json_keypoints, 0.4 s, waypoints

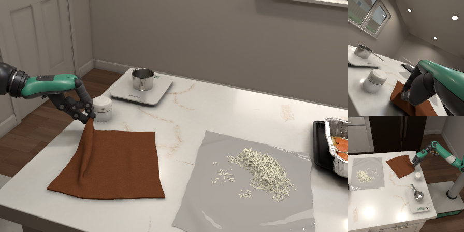R 504 -49 74, 48 21 -85, 77 37 52, 0, tips 21 46 154, 24 68 156, 9 54 80. Camera 904 -684 544, -21 82 -53, 96 29 7
{"arm": {"points": [446.7, -74.9, 176.5, 496.4, -53.1, 69.1, 511.8, -45.7, 79.5], "thumb": [21.0, 46.3, 153.7], "index": [24.4, 67.7, 155.9], "middle": [8.9, 54.4, 80.2]}}

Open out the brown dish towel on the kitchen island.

{"arm": {"points": [391.5, -90.9, 157.5, 467.6, -59.8, 69.6, 479.9, -54.5, 84.4], "thumb": [22.7, 63.5, 148.0], "index": [27.5, 48.9, 149.3], "middle": [8.9, 55.3, 79.1]}}
